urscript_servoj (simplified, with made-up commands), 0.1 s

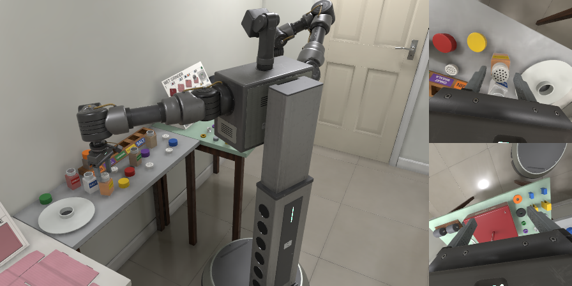R joints -36 130 32 137 -60 14 145, 371 -369 262, 0 0 -100, -31 95 0, 110. L joints 86 79 -102 101 -75 -3 145, 386 567 100, -1 0 -100, -56 83 0, 60. Torso joints 756. Base. Camera -905 927 996, 70 -51 -51, -59 -81 0
right: servoj([-0.6260, 2.2628, 0.5643, 2.3878, -1.0411, 0.2390, 2.5373])
right: rq_move(0)
left: servoj([1.5084, 1.3823, -1.7807, 1.7579, -1.3113, -0.0586, 2.5324])
left: rq_move(116)
set_torso([0.756])
set_base([0.000, 0.000, 0.0000])

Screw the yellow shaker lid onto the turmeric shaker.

left: servoj([1.5196, 1.3849, -1.7728, 1.7659, -1.3292, -0.0548, 2.5387])
set_base([0.000, 0.000, 0.0003])
